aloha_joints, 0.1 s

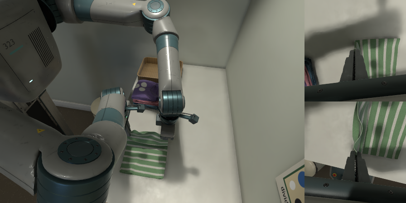R joints 91 19 -121 125 -114 60 -70, 427 -28 94, 4 12 -99, 5 -99 -12, 3. L joints 91 3 -115 81 95 -73 -99, 598 -26 112, -4 12 -99, 7 -99 -13, 2. Torso joints 779. Base. Camera 623 -424 772, -14 66 -74, 98 19 -1
[1.584, 0.060, -2.000, 1.419, 1.658, -1.278, -1.735, 0.02, 1.585, 0.333, -2.106, 2.185, -1.983, 1.039, -1.222, 0.02, 0.779, 0.000, 0.000, 0.000]

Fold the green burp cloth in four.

[1.580, -0.019, -1.995, 1.333, 1.678, -1.334, -1.747, 0.04, 1.594, 0.418, -2.115, 2.220, -1.996, 0.997, -1.268, 0.00, 0.779, 0.000, 0.000, 0.000]
